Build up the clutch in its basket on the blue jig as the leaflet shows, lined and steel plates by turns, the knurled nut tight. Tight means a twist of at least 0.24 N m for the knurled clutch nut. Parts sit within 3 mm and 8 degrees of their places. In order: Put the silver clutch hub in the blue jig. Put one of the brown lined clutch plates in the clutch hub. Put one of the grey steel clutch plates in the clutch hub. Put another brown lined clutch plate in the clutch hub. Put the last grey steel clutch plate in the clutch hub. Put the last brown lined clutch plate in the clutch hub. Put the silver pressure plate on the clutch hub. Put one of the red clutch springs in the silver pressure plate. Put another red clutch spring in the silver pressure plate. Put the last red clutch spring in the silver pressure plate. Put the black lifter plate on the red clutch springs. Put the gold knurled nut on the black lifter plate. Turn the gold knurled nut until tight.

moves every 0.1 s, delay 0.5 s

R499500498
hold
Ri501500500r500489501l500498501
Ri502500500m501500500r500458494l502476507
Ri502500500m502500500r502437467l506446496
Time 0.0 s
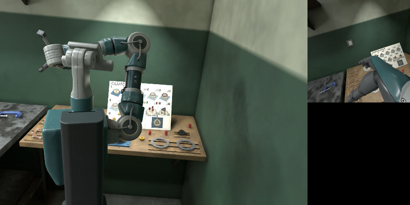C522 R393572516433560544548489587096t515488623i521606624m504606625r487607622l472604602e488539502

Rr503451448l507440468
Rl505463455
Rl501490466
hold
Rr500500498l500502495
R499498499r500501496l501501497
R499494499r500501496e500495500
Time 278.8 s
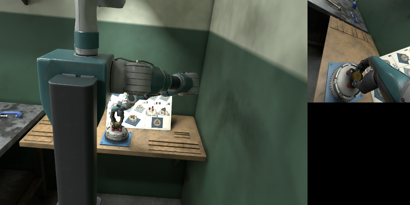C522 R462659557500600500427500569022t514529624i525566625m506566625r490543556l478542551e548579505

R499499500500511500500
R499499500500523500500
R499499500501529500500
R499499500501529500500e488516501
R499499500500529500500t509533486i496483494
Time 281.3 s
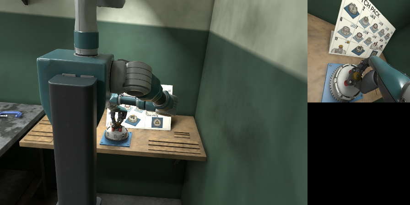C522 R462659558500600500553500585022t515529624i524565625m506566625r490543556l478542551e526604506

R499499499500511500500
R499499499500521500500
R499499499501526499500
R499499498501525499500e478506503
R499499498500517500500
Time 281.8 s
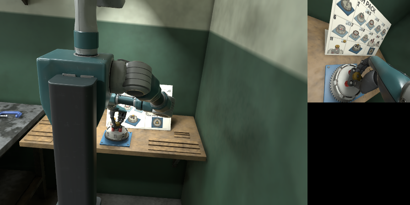C522 R462659558500600500563500578022t514529624i524565625m506566625r490543556l478542551e523605507

hold
Rt514533485m499482492
hold
Rt511526491i497488497m499486495
Rt504509498i499496499m499495499
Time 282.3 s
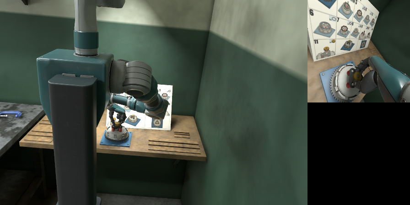C522 R462659558500600500586500551022t513529624i524565625m507567625r490543556l478542551e514609508

Rt500499500i500501500m500501500
Rt500499500
Rt501499500i500502500m500502500
Rt501498500i499502500m500502500
Rt501493500i499505500m500505500r500499501l500499501
Rt501490500i499510500m500508500r500498504
Rt501493500m500505500r500499503l501498505
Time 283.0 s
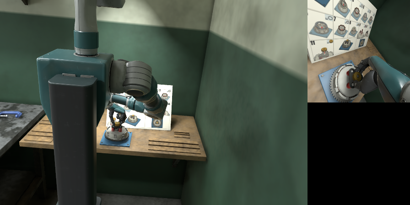C522 R462659558500600500587500550026t512527624i525567625m507569625r490543556l478542551e514609508

Rt501497500i500503500r500499507l501499504
hold
Rm499500500r500499505l500500502
Rr500500502
Rl500500502
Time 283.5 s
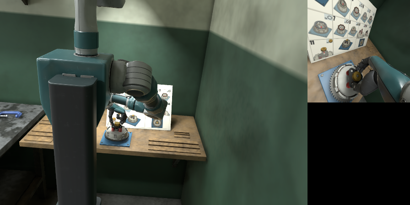C522 R462659557500600500587500550044t514518624i524577625m507576625r490541559l478540553e514609508

Rr500500501
R499499499500498500500l501500502
R500499499500487500500
R500500499500473500500
R501500499500460500500e537484497
R501499499500451500500
R500499499500446500500
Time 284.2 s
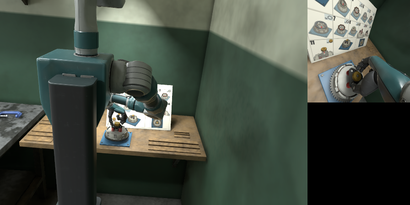C522 R462659558500600500587500550044t514517624i524576625m506576625r490540566l478540558e514609508

R500499499500446500500e545472491
R500500499500451500500
R500499499500460500500t501503500i500497500m500497500
R499499499500476501500t501505500i500495500m500495500
R499499500500491501500i500495500m500495500
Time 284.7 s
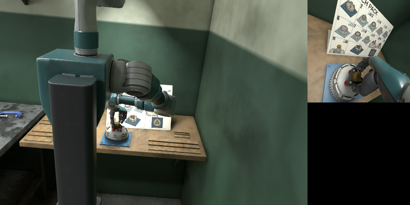C522 R462659558500600500541500591044t514517624i524576625m506576625r490540566l479540559e532601505

Rt500504500i500495500m500495500
R499500499t500503500i500495500m500495500
Rt500503500i500495500m500495500
Rt500503500i500495500m500495500
Rt500504500i500497500m500495500
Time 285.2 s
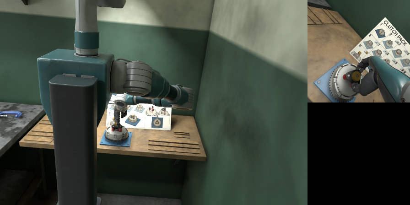C522 R463659557500600500475500597037t515521624i524573625m506573625r490540566l479540559e544592502

Ri500500499m500499499
Rt500506499i499495499m500496498r500500499
Rt501519495i498489497m500490496r500500497l500500498
Rt503530489i497482495m500484493
Rt503532486i497481493m499483492r500500497l501500497
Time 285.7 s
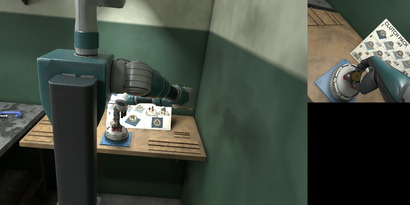C522 R462659558500600500475500597026t515525624i524566626m506566626r490540566l479540559e544592502

Rt503533486i497481493m499482492r500500497
R499499499r500500497l501501498
Rr500500497l500500498
Rr500500497l500500498
R499499499500502500500
R499499499500512500500r500501497l500501498
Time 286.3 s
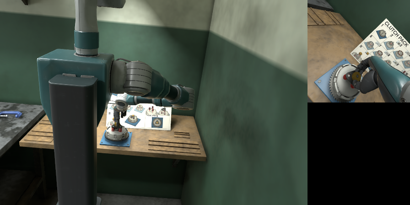C522 R462659557500600500475500597021t515528624i524565625m505564625r490540562l479540556e544592502

R499499499500522500500e487510504
R499499499500528499500
R500499499501527499500t508532487r500501499l500501499
R500499498501518500500
R501499498500508500500t514533487i497484494m499480491r500501499
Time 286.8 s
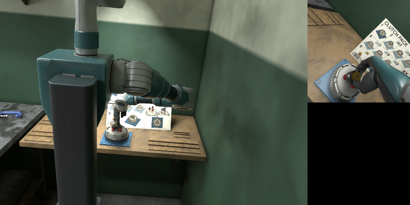C522 R462659557500600500481500598022t514528624i523565625m505564625r490540558l479540553e543593502

hold
Rt516533487r499502499
R501499498500502499500
R501499498500512499500t517533486i497484494
R501499498500523499500e481509506
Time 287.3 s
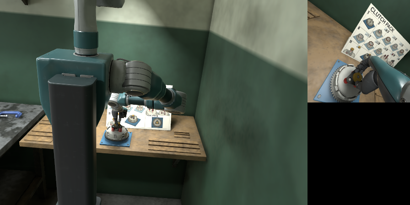C522 R462659558499600500516500599021t507529623i524563625m506566626r490542556l478542551e536599504

R501499498500529500500t518533486
R500499498500529500500
R497499498500519500500t518533486i496481493m501485493
hold
Rt517532486i495478492m500490496
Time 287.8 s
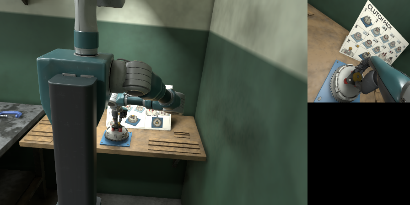C522 R462659558500600500530500595020t507529623i525563625m505565626r489543556l478542551e532601505

hold
Rt513524491i497483494m499492496
Rt505509498i500494498m501498499
Rt500499500i501500500m501501500
Ri501501500m501502500
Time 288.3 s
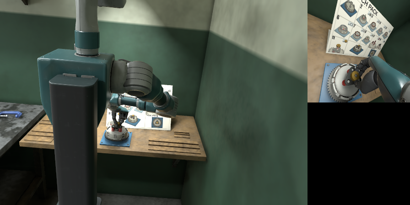C522 R464659557501600500555499583017t511530623i525565626m506559624r489543556l478542551e526605505

Rt501498500i501501500m500502500
Rt502498500i501502500m500502500
Rt503495500i500505499m501507500r500499501l500499501
Rt505489500i499510499m501515500l500500503
Rt504491501i498507500m501516500r500498506l500499504
Rt502495501m500510500r500499504
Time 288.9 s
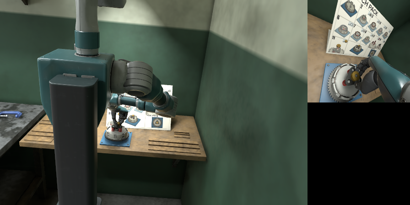C522 R464659557501600500556499583021t509528623i525567626m506561624r489543556l478542551e526605506

Rt501499501m500501501r500499506l501497504
Rr500499505l501498503
Rl501499503
hold
Rr500500501l501500501
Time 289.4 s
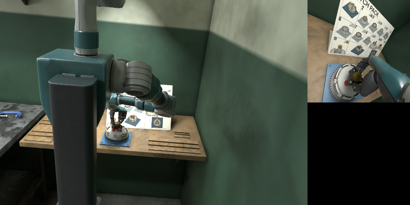C522 R462659558500600500555500583046t514517624i524577625m507579624r490541560l478541555e525605506

R499499499500498500500
R499499499500489500500
R500499500500478500500e520487499
R500500500499467500500
R500500499499460500500
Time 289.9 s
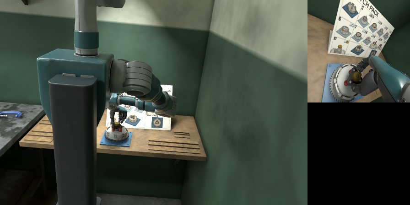C522 R462659557500600500555500584045t515517625i524576626m507577625r490540566l479539559e526605506

R500499499500461500500e530479492
R500499498500467500500
R499499499500480500500
hold
hold
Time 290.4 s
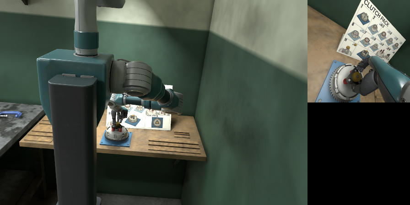C522 R462659558500600499515501599045t515517625i524576626m507577625r490540566l479539559e536598504

hold
Rt500505500i500495500m500495500
hold
Rt500505500i500494500m500495500
Rt500505500i500494500m500495500
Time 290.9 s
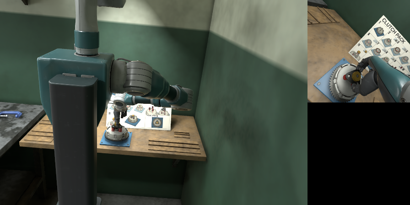C522 R463659557500600500483500599045t515517625i524576626m507577625r490540566l479539559e542593502

Rt500504500i500494500m500495500
Rt500505500i500494500m500495500
Rt500505500i500499500m500495500
Rt500502500m500499500
Rt501513497i499492498m499494498r500500499
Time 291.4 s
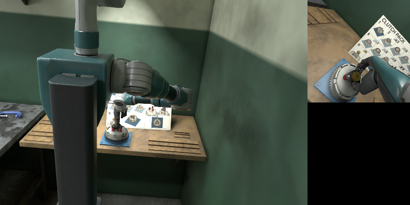C522 R463659557500600500484500599030t515524625i524568626m507569625r490540566l479539559e542593502

Rt502523492i498486496m499489495r500500497l500500498
Rt502525491i498485495m499488494l501500497
Rt502525491i498484495m500487495r500500497
Rr500500497l501501497
R499499499500502500500m500488496
R499499499501505500500t502526490i497484495m499487495r500500497l500500498
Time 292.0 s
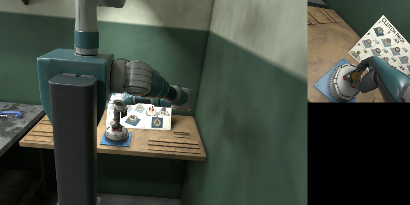C522 R463659557500600500484500599023t515528624i524566626m506566625r490540565l479539559e542593502

R498499499501506500500t503530488i497483494m499486494r500501497l500500498
Rt503525491i497485495m499488495l500500498
Rm500488495r500501498l500501498
Rr500501498
Rl500501499
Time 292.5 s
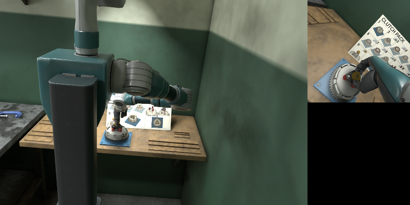C522 R463659557500600500487500599022t515528624i525565626m506565625r490540560l479539554e542594502

R499499499500502500500
R499499499500506500500r500501499l500501499
R499499499500507500500
Rt505527491m499487495r499501499l500501500
Rt507530489i497483495m499485494
Rt508533487i496482494m499484493
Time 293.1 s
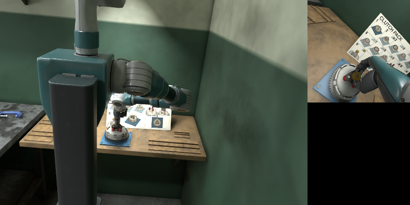C522 R462659557500600500492500600022t514528624i525565625m506565625r490542557l478541551e541595502

Rt508534485i496481493m500483492r500501500
R500499499500503500500
R500499499500506500500
R499499499500507500500
hold
Rt510535485
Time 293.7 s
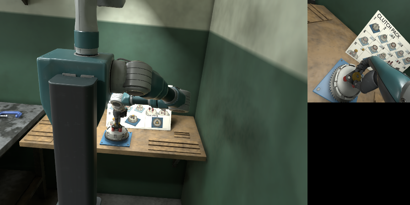C522 R462659557500600500497500600022t513528624i524564626m506565625r489543556l478542551e540596503

hold
hold
R499499499500505499500t511535485
R499499499500508499500e495501504
R499499499500506500500
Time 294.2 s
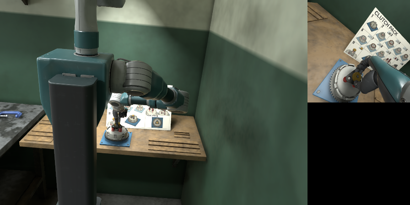C522 R462659558500600500504500600022t512528624i524564626m508565625r490543556l478542551e539597503

Rt513535485m498482492
hold
hold
Rt508519495i498490497m499491497
Rt499500500i500499500m501500500
R500499498t500499500i500501500m500501500
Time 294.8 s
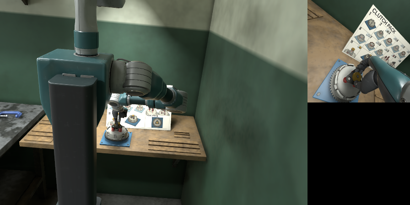C522 R462659558500600500510500599021t511528624i524564625m507566625r490543556l478542551e537597504

R500499498t500499500i500502500m500501500
Rt501499500i499502500m500501500
Rt501498500i499502500m500502500
Rt502492499i499508499m500508499r500498503l501498502
Rt503491500i499511499m499509499r500499503l500499503
Rt503494500i500508499m499505499r500498506l501498506
Ri500502500m499501500r500500504l500500504
Rr500500504l500500502
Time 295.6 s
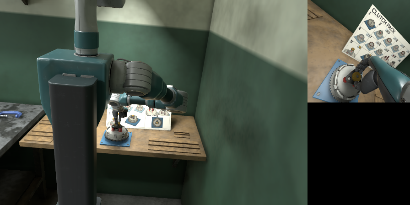C522 R462659557500600500511500599028t511525624i524568626m508569626r490543556l478542551e537597504

Rt501500500r500500502l500500502
Rr500500502
Rr500500502
Rl501500501
R499495499t500494500i500506500m500506500r500499501
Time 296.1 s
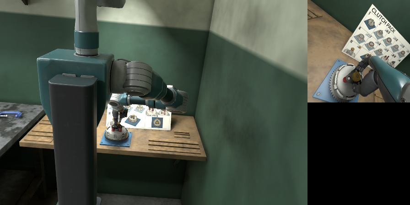C522 R462659557500600500511500599044t514518624i524577625m507576625r490541562l478540557e537597504

R499488499t500488500i500511500m500512500
R504480500504502500500t500487500i500513500m500513500
R514476501510504502500
R525475501518507503500
R534475501524509504500
R537475502526510505500e530496473
R537477503526510505500e527496473
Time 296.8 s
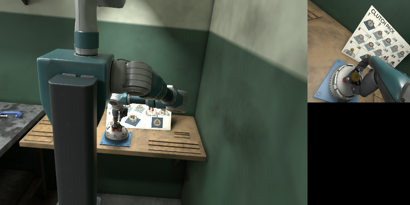C522 R463656557500600500511500599060t515509624i524585625m507585625r490540566l479540559e538596504

R530480502523509505500e520498477
R522486501518507503500e513499483
R513491501511504502500e508499489
R505496500505502501500
hold
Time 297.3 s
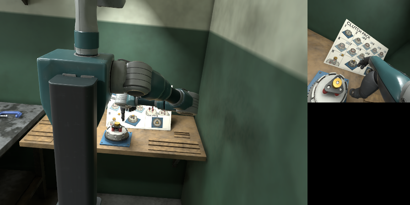C522 R478642560496593536526466590072t515503624i524591625m507590625r490540566l479540559e552594492

hold
hold
hold
hold
hold
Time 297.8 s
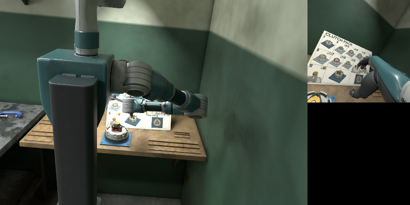C522 R487637562497582556536448578072t515503624i524591625m507590625r490540566l479540559e556594487

hold
hold
hold
hold
hold
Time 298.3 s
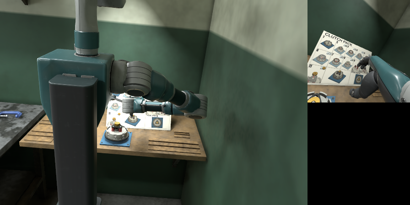C522 R487637562497582556536448578072t515503624i524591625m507590625r490540566l479540559e556594487

hold
hold
hold
hold
hold
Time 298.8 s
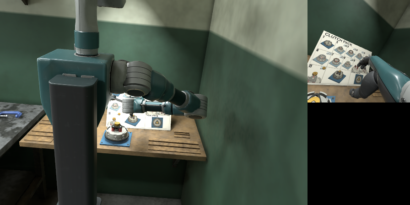C522 R487637562497583556536448578072t515503624i524591625m507590625r490540566l479540559e556594487

done
